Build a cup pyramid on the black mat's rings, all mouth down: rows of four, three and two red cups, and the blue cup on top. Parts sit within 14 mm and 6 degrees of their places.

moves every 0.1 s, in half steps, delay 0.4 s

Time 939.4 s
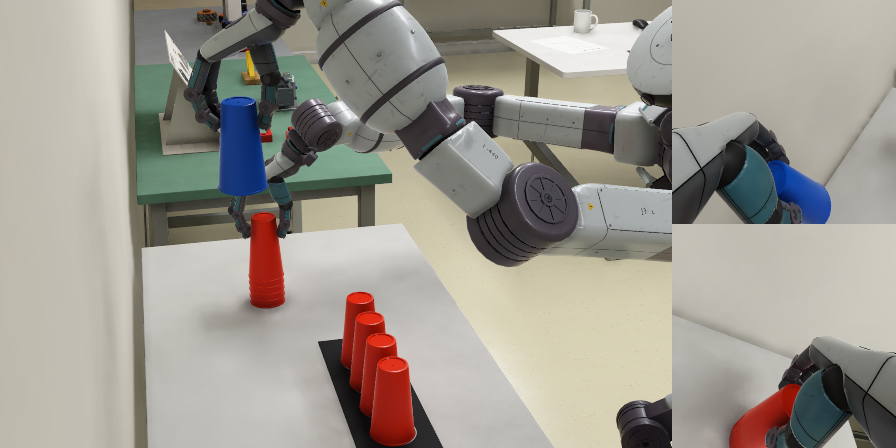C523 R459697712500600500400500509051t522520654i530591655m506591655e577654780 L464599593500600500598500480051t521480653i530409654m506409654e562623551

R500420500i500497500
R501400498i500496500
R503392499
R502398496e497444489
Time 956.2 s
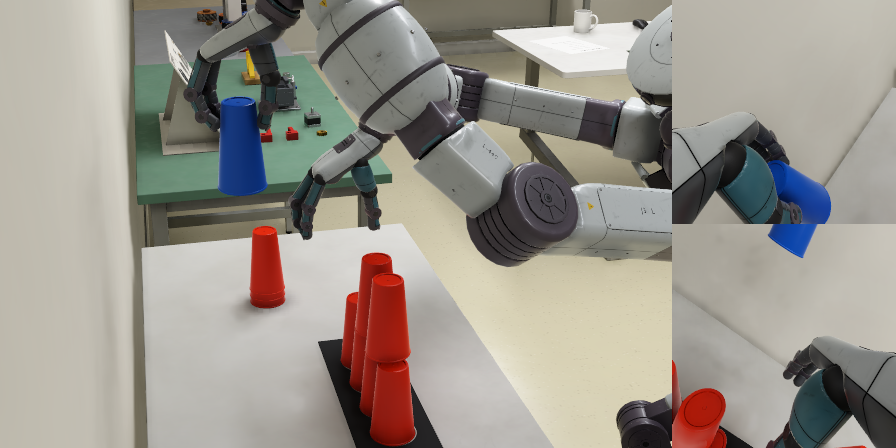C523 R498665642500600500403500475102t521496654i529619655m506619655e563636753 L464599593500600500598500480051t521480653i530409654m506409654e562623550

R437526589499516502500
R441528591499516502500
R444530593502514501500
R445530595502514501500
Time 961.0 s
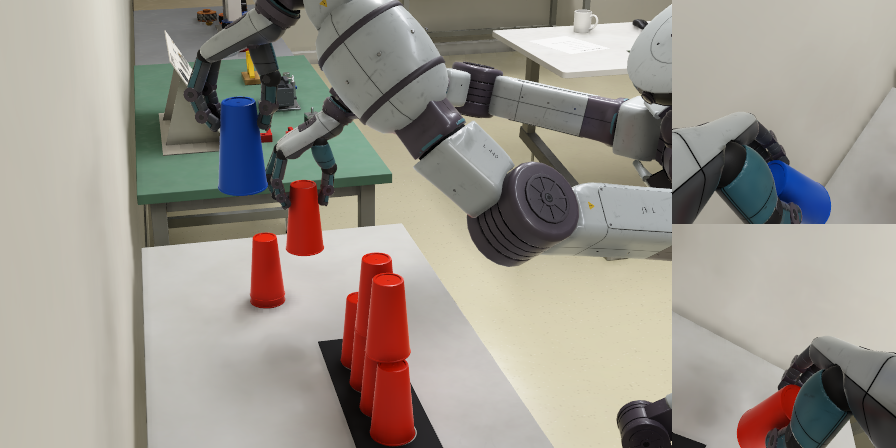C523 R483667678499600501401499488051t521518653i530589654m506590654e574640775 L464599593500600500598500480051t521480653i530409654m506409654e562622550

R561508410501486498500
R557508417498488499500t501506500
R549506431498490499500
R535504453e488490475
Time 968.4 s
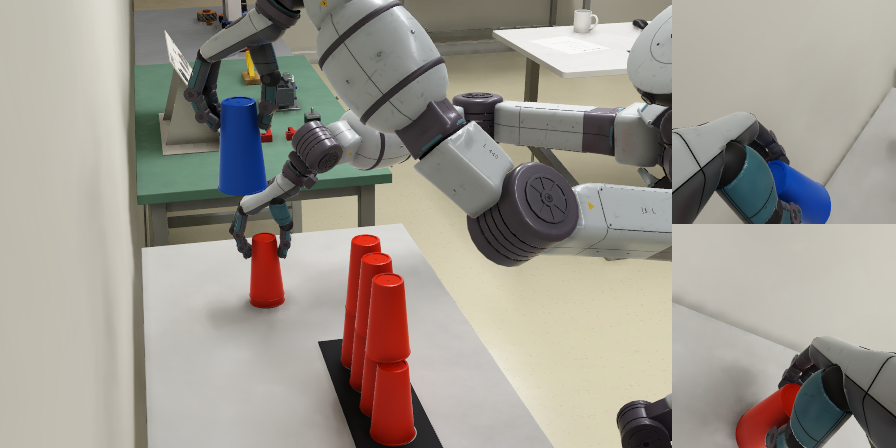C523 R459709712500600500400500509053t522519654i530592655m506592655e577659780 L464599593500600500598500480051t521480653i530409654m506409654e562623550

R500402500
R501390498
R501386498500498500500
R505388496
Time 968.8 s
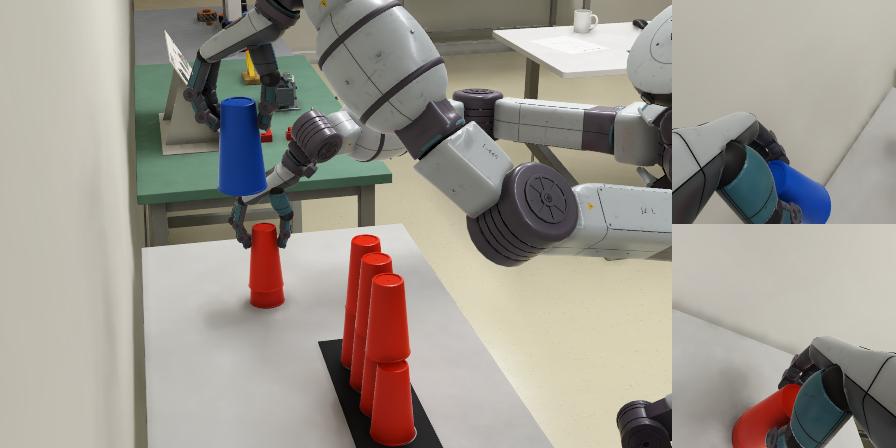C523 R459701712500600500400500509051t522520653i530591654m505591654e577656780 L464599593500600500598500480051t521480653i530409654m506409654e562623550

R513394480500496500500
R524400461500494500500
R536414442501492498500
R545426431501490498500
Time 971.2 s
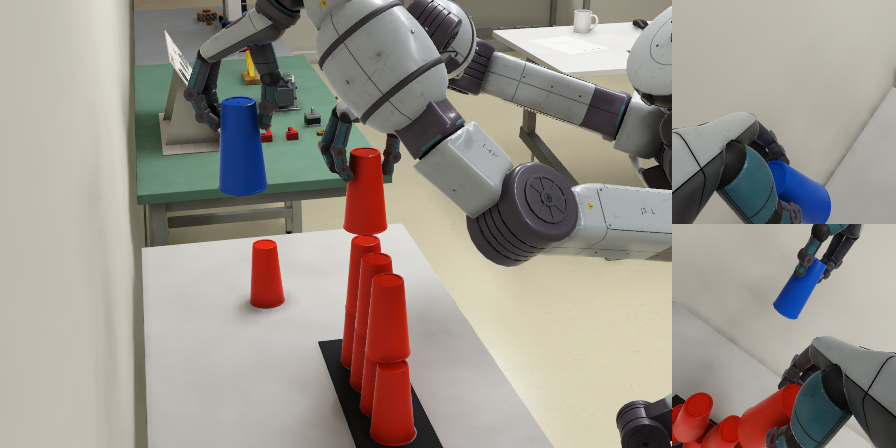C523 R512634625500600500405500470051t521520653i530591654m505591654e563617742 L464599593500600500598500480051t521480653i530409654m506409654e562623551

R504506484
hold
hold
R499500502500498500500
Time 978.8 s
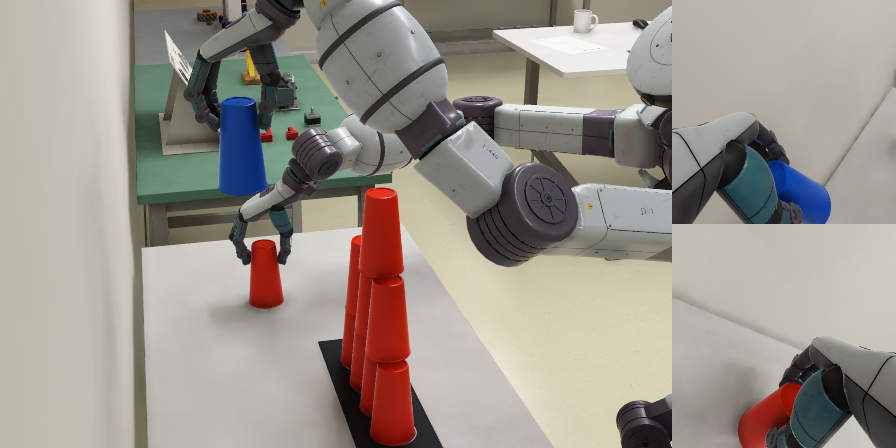C523 R459713712500600500400500509052t521520654i530593655m506592655e577661780 L464599593500600500598500480051t521480653i530409654m506409654e562623551

R513426484500498500500
R526410469500494500500
R539412453501492498500
R545414443501490498500t500505499
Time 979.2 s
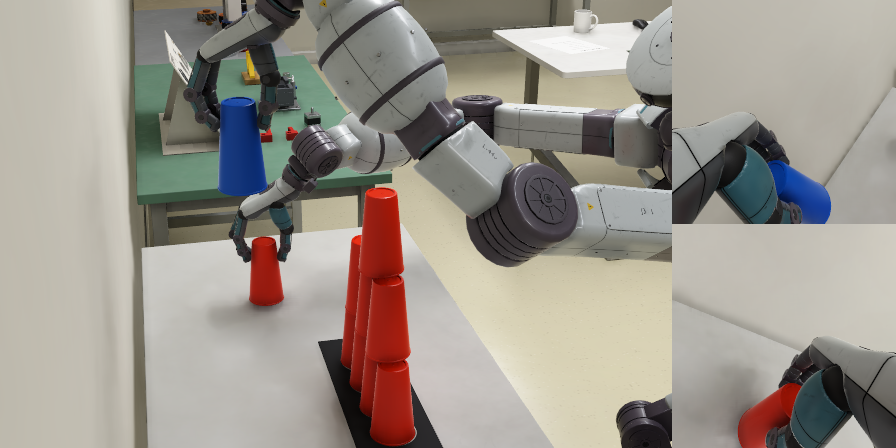C523 R459710712500600500400500509052t521520653i530592655m506592654e577660780 L464599593500600500598500480051t521480653i530409654m506409654e562623551

R548416437500490500500
R551418437500488500500
R554422436499488497500
R553422433499486497500
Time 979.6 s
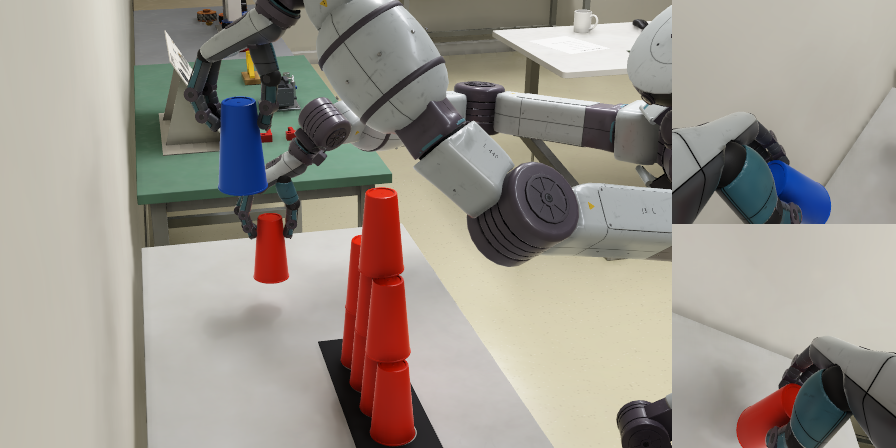C523 R464693706500600500400500506051t521520654i530592655m506592655e577651781 L464599593500600500598500480051t521480653i530409654m506409654e562623550

R553424433501486498500
R553422433500486500500
R554424431498486499500
R555422434499486497500
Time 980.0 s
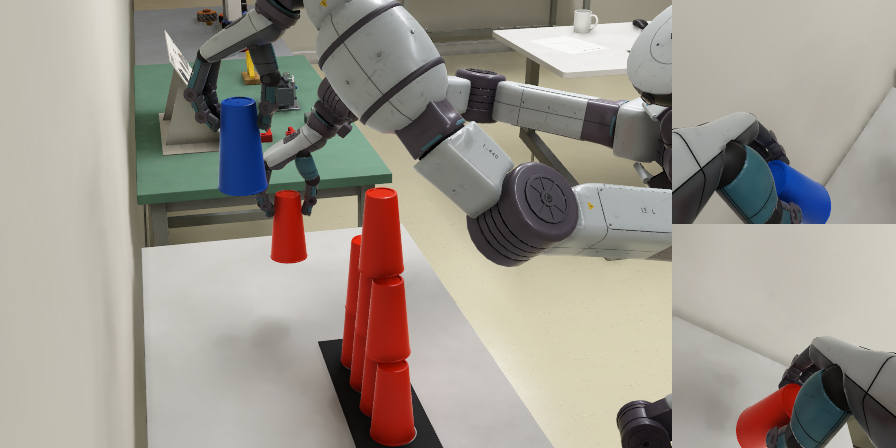C523 R475676693499600500400499498051t521520653i530592655m506591655e576644779 L464599593500600500598500480051t521480653i530409654m506409654e562623550

R555424434501486498500
R553428429500486500500
R552432426500486500500
R552440419499488497500
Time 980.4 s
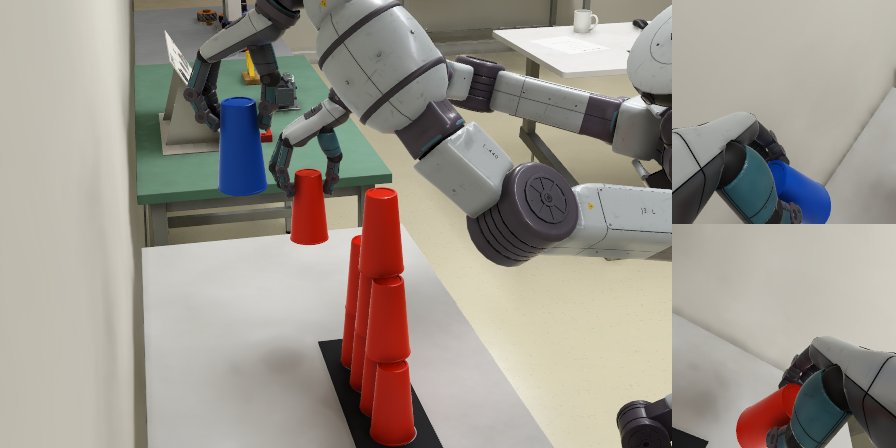C523 R486660679499600500401499487051t521520653i530592655m506591655e575636775 L464599593500600500598500480051t521480653i530409654m506409654e562623550

R550448413499488497500
R548462405500490500500e479464443
R545476402500490500500e480466441
R536494406500492500500e477478437
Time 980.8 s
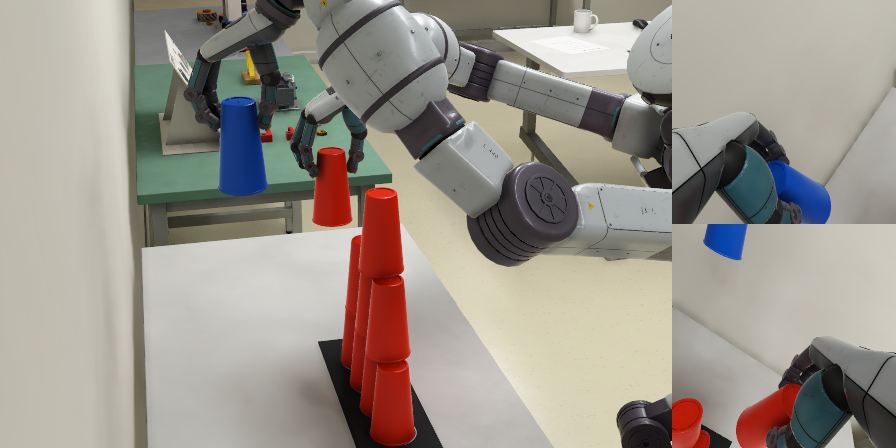C523 R498644664499600500403499477051t521520653i530592655m506591655e572628769 L464599593500600500598500480051t521480653i530409654m506409654e562623550

R528504415498494499500
R518512439498496499500
R509510464
R503506486500498500500
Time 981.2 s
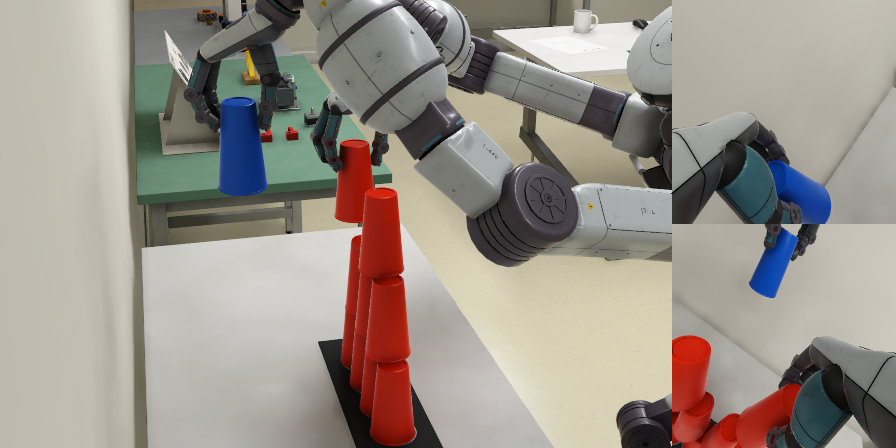C523 R508636645500600500405500470051t521520653i530592655m506591655e567620756 L464599593500600500598500480051t521480653i530409654m506409654e562623551

hold
hold
hold
R499508497
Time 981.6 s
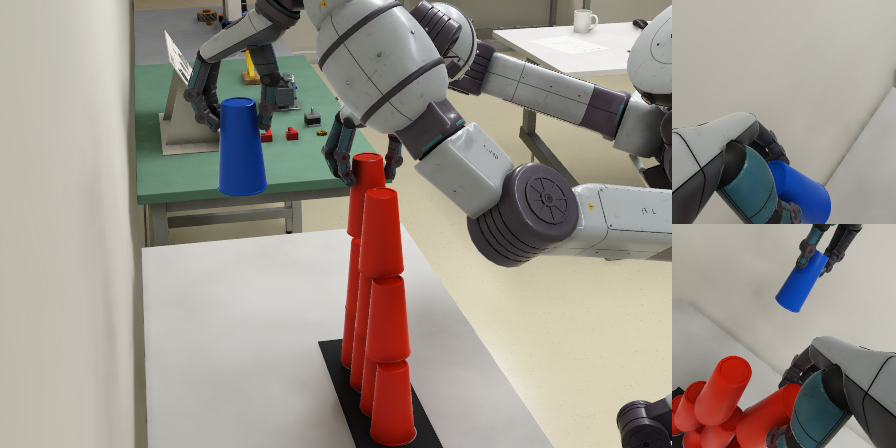C523 R512637631500600500406500467051t521520653i530592655m506591655e564619747 L464599593500600500598500480051t521480653i530409654m506409654e562623550

R500516496
R501522494
R501522494
R503522495
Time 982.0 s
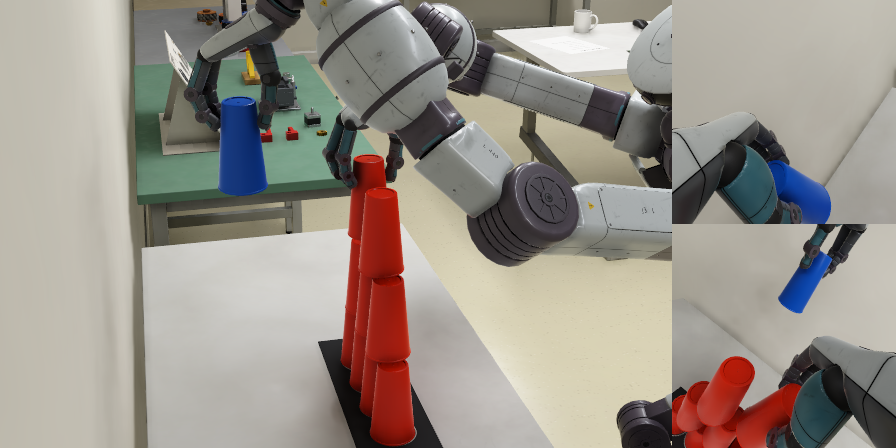C523 R513637631500600500406500466051t521520653i530592655m506591655e564619747 L464599593500600500598500480051t521480653i530409654m506409654e562623550

R502518496
R500514500
R499510502
R500506500
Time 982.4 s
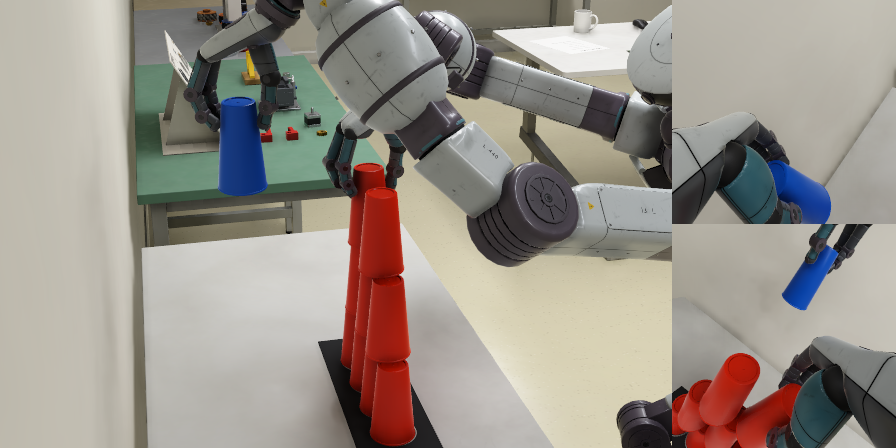C523 R513641630500600500406500466051t521520653i530592655m506591655e563621746 L464599593500600500598500480051t521480653i530409654m506409654e562623550

hold
hold
hold
Rt500503500i500498500m500498500
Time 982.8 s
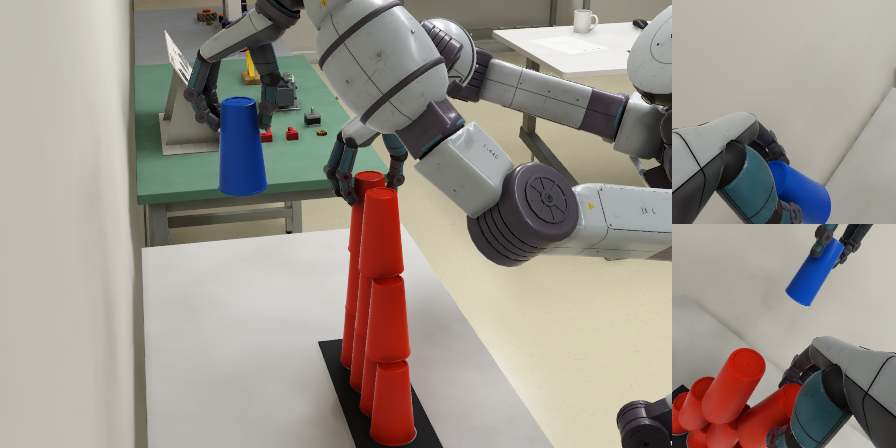C523 R513645629500600500406500466051t521520653i530592655m506591655e563622747 L464599593500600500598500480051t521480653i530409654m506409654e562623550

R500502500t500501500i500500501m500500501
Rt500499500i500501500m500501500
Rt500499500
Rt500499500i500501499m500501499
R500500500t500498500i500502500m500502500
R500496500t500495500i500506500m500506500
R500492500t500492500i500509500m500510500
R500486500t500490500i500511500m500512500
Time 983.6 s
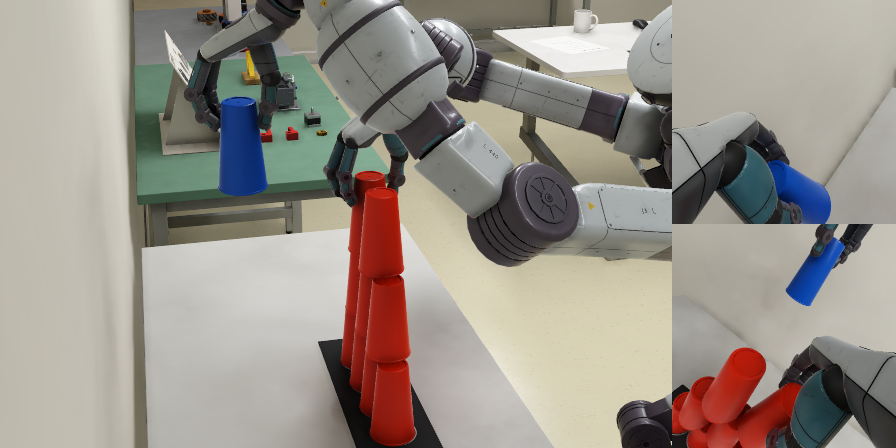C523 R513645629500600500406500466054t521519653i530593655m506592655e563623747 L464599593500600500598500480051t521480653i530409654m506409654e562623550

R500476500t500490500i500512500m500512500 L502500501
R500458500t500489500i500512500m500511500 L511500506
R501440503t500489500i500511500m500511500 L523502513500502500500
R500434512t500490500i500510500m500510500 L545502522
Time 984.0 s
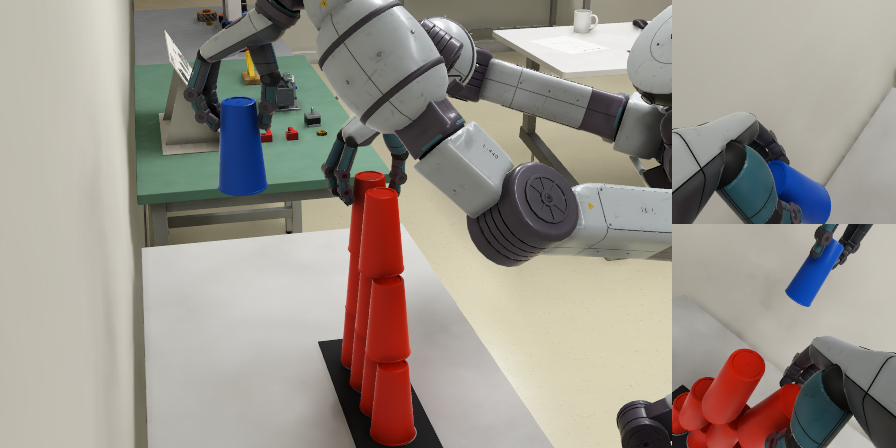C523 R513644629500600500406500466067t521513653i530600655m506600655e563622747 L464599593500600500598500480051t521480653i530409654m506409654e562623550

R497438526t500495500i500506500 L566502534500504500500
R489450553 L582502545500506500500e512516470
R484462578 L593504551501508498500e522502460
R483472593 L596506553501510498500e531490451
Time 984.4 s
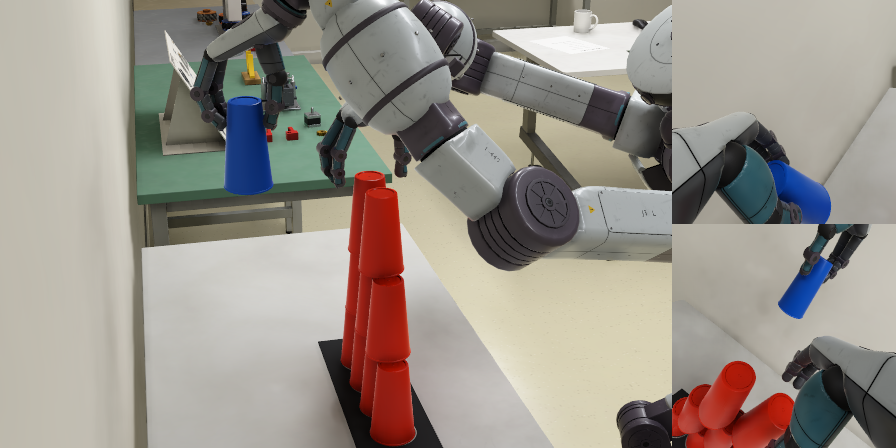C523 R513634630500600500406500466095t521499653i530615655m506614655e563618745 L467599595500600500598500479051t521480653i530409654m506409654e563624549

R481478597 L596504553501510498500e535478453
R480482599 L599502552501510498500e534474459
R481488597 L596506550502508496500e524480472
R482490586 L586504547502508496500e521482479
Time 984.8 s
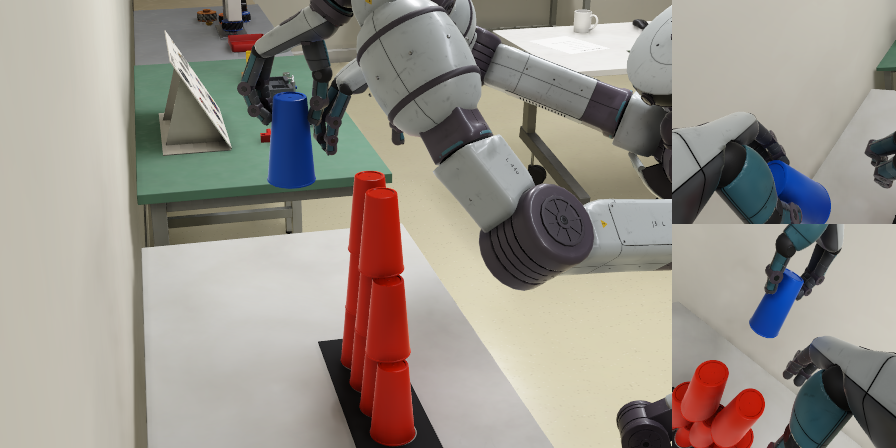C523 R510624642500600500406500466102t521496653i530619655m506619655e567614751 L485600604499600500597501475051t521480653i530409654m506409654e566627542

R486492572 L574504540e521474482
R491496550 L554502527502504496500e517480486
R495496529 L534500517e508490493
R495498513 L515502506
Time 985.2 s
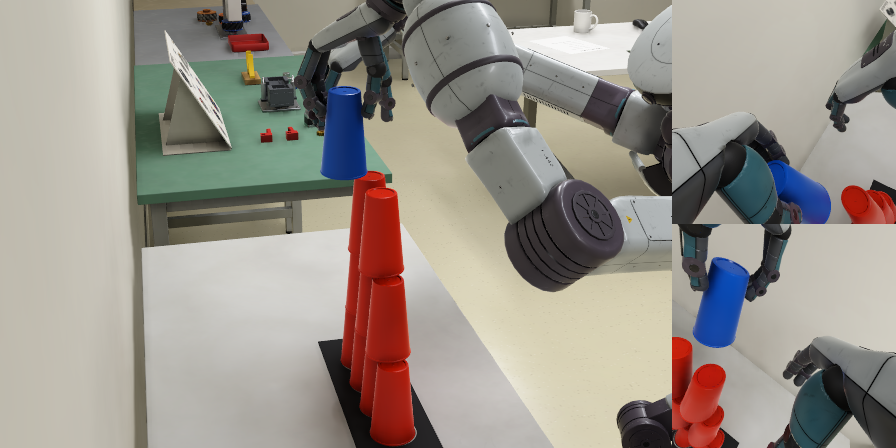C523 R506620663500600500406500466102t521496653i530619655m506619655e573616765 L505602615499600499595501469051t521480653i530409654m506409654e573623534

hold
hold
hold
L502498501
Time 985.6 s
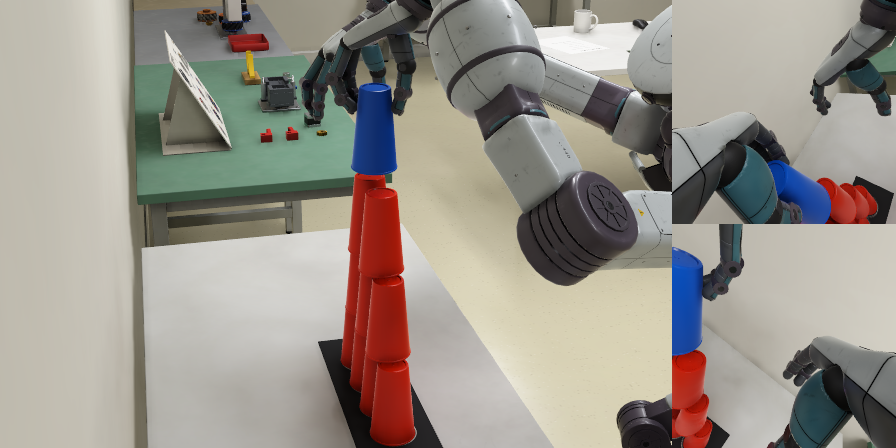C523 R504619672500600500406500466102t521496653i530619655m506619655e576618772 L515602621499600500594501466051t521480653i530409654m506409654e576619531

hold
L501498503
hold
hold
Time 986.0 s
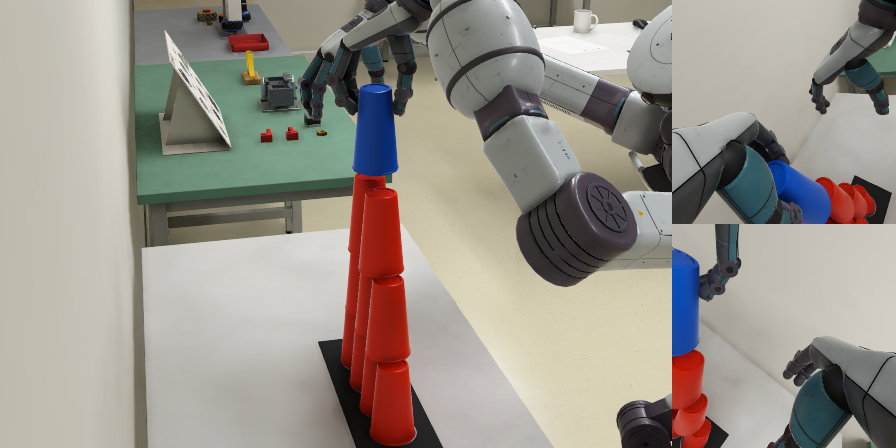C523 R504619672500600500406500466102t521496653i530619655m506619655e576618772 L515602621500600500594500466051t521480653i530409654m506409654e576619531

hold
L501506498
L499514497
L498522495
L497524494
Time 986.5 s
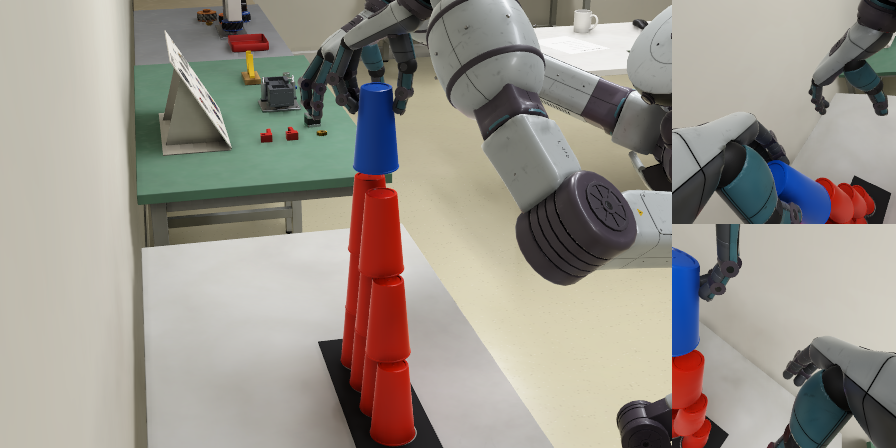C523 R504619672500600500406500466102t521496653i530619655m506619655e576618772 L515602621500600500594500466051t521480653i530409654m506409654e576619531

L497522496
L498518499
L500514500
L500510500
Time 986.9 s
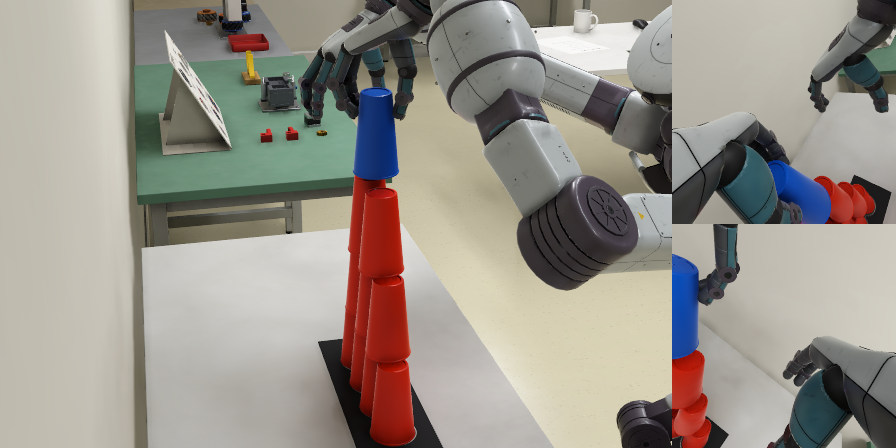C523 R504619672500600500406500466102t521496653i530619655m506619655e576618772 L515605621500600500594500466051t521480653i530409654m506409654e576621530

hold
hold
Lt500496499m500501500
Lt500499500i500501500
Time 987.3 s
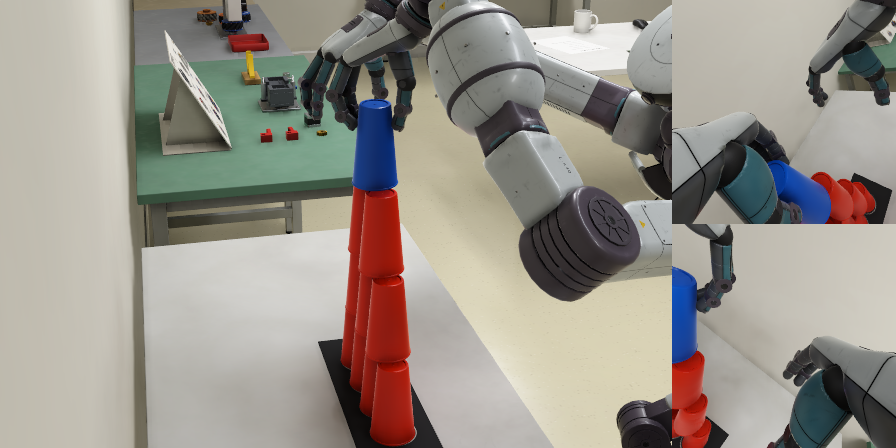C523 R504619672500600500406500466102t521496653i530619655m506619655e576618772 L515609620500600500594500466051t521480653i530409654m506409654e577624528

L500500500t500501500i500499500m500499500
hold
Lt500501500i500499500m500499500
Lt500501500i500499500m500499500
L498498499t500503500i500496500m500497500
L500494500t500506500i500492500m500492500
L500486500t500508500i500490500m500489500
L500476500t500510500i500489500m500488500
L500456500t500510500i500489500m500488500
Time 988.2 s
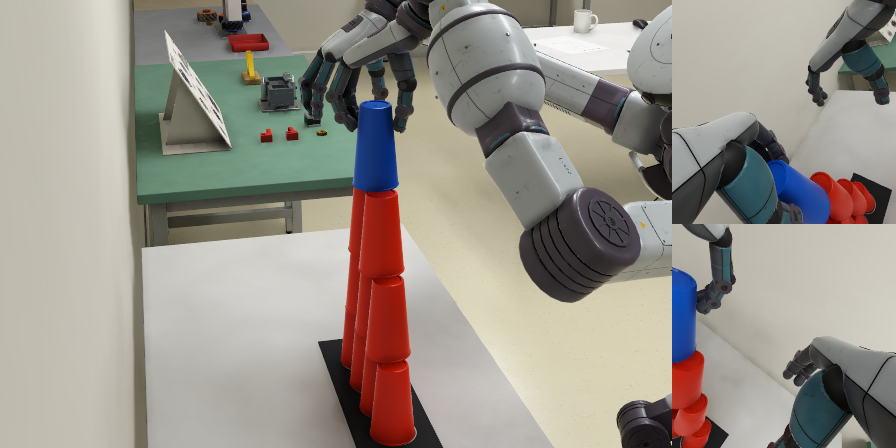C523 R504619672500600500406500466102t521496653i530619655m506619655e576618772 L515609620500600500594500466054t521482653i530407654m506407654e577624528

L500440500t501511500i500488500m500488500
L504434489t501511500i500488500m500488500e504458514
L508440473
L513452443499500502500t500504500
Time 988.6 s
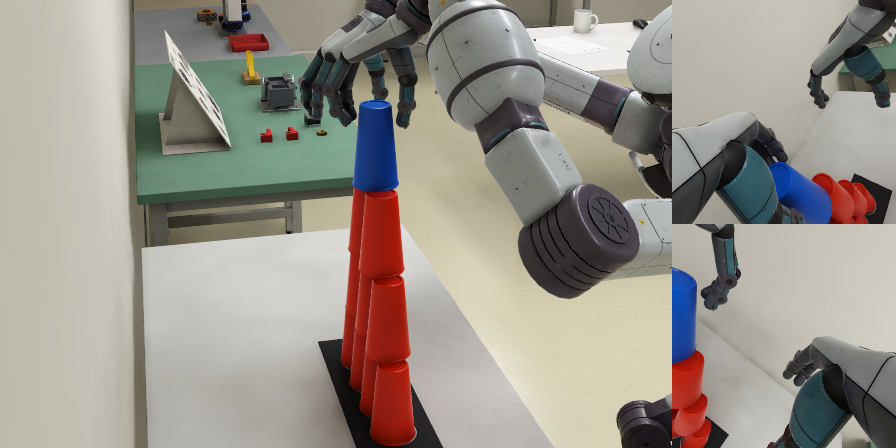C523 R504619672500600500406500466102t521496653i530619655m506619655e576618772 L515606620500600500594500467072t521489653i530397655m506397654e576622529

L517466420
L519476403i500499500
L521482400
L523488401e548510446
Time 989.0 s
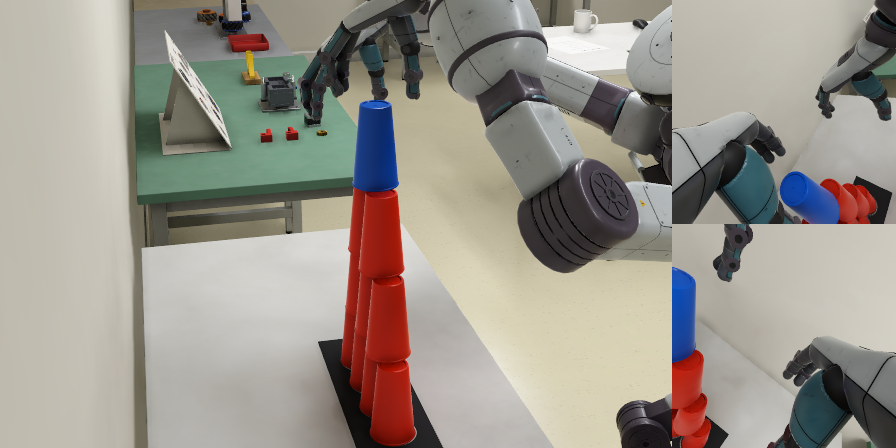C523 R504620673500600500406500466102t521496653i530619655m506619655e576618772 L516593618500600500594500466100t522502653i530382655m506382654e577615532

L522490402
L520492413
L515496426
L510498448
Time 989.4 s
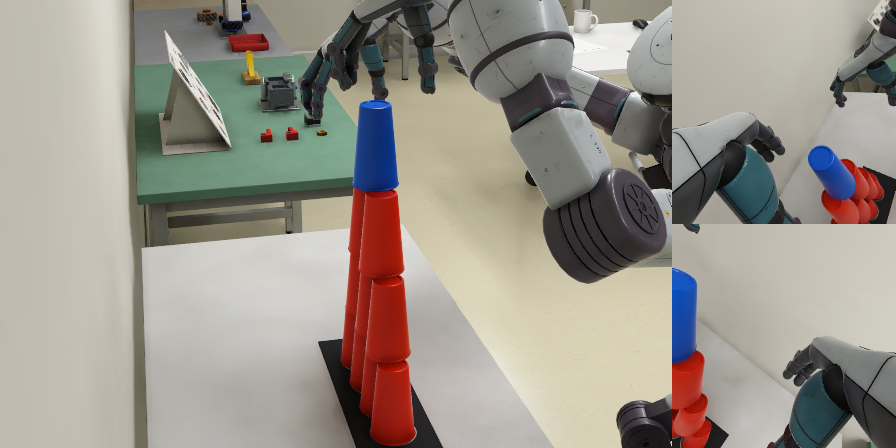C523 R504619672500600500406500466102t521496653i530619655m506619655e576618772 L520587599499600500594501466102t521503653i530381655m506381654e584616523

L506498469
L502498488
L501500498
hold
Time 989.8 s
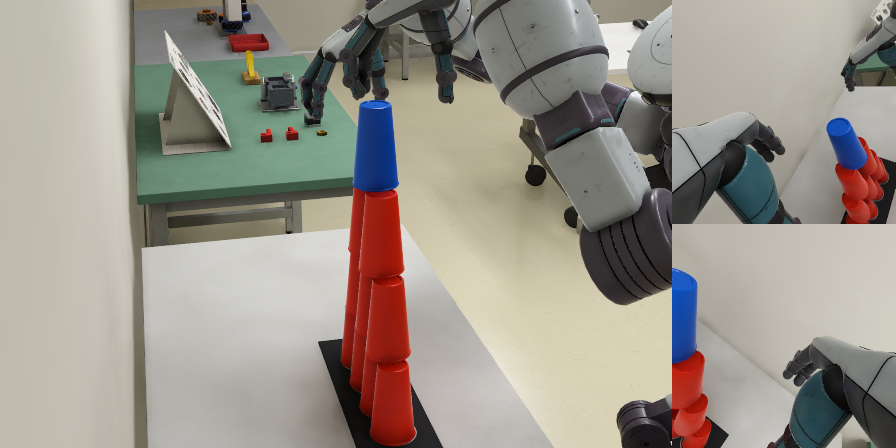C523 R504619672500600500406500466102t521496653i530619655m506619655e576618772 L524586580499600500594501466102t521503653i530381655m506381654e593619514

hold
hold
hold
L498500499
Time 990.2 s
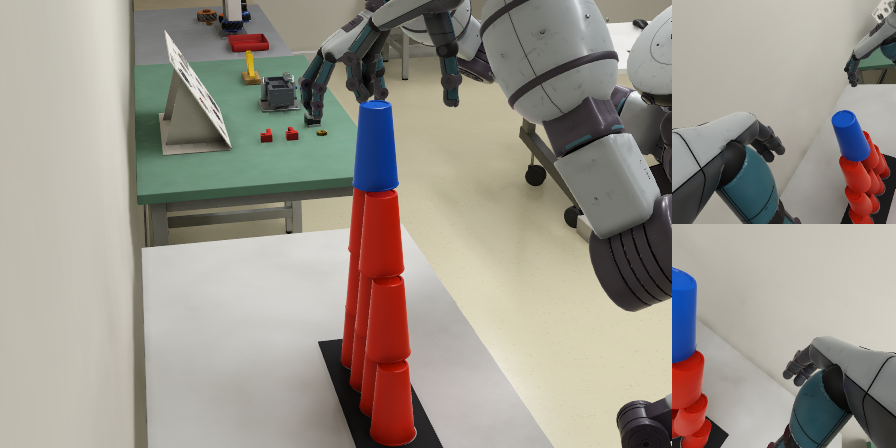C523 R504619672500600500406500466102t521496653i530619655m506619655e576618772 L525585576500600500594500466102t521503653i530381655m506381654e594619512

L498502499
hold
hold
hold
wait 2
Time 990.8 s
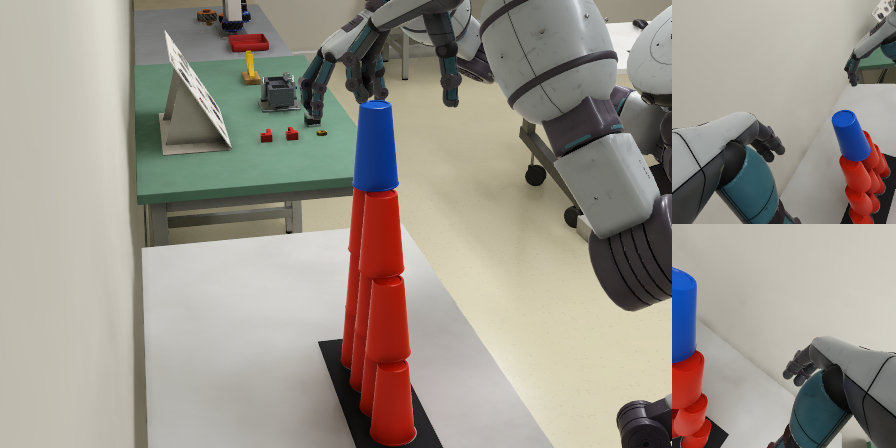C523 R504619672500600500406500466102t521496653i530619655m506619655e576618772 L525586576500600500594500466102t521503653i530381655m506381654e594619512

hold
hold
hold
hold
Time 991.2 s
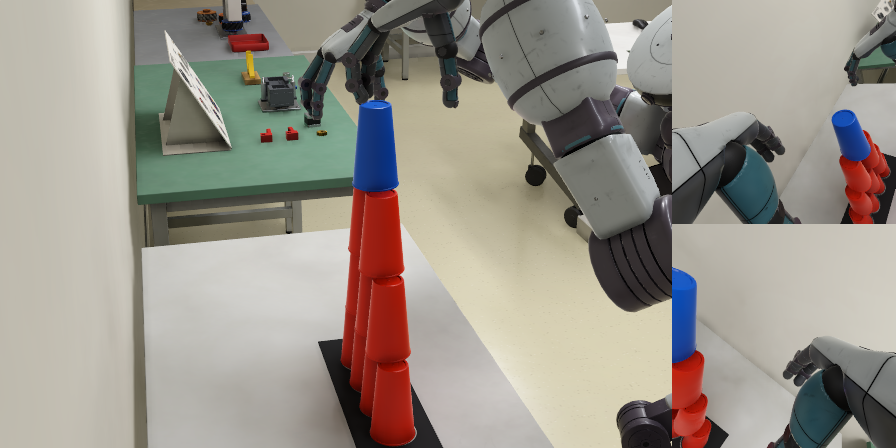C523 R504619672500600500406500466102t521496653i530619655m506619655e576618772 L525586576500600500594500466102t521503653i530381655m506381654e594620512

hold
hold
hold
hold
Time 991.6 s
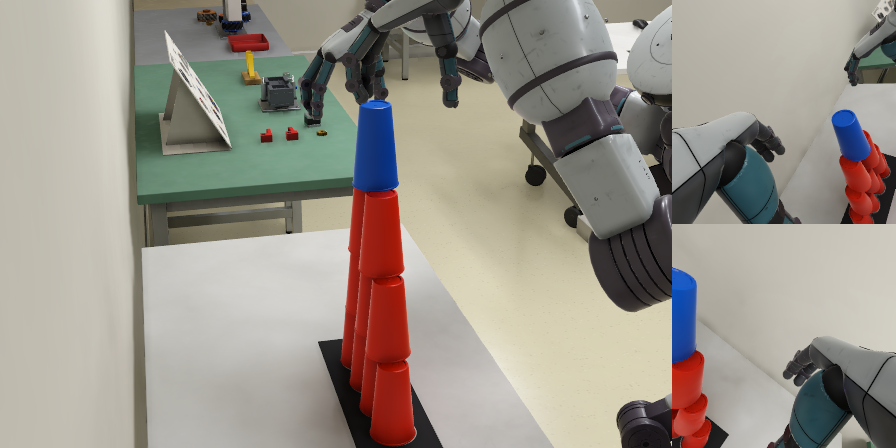C523 R504619672500600500406500466102t521496653i530619655m506619655e576618772 L525586576500600500594500466102t521503653i530381655m506381654e594620512

done
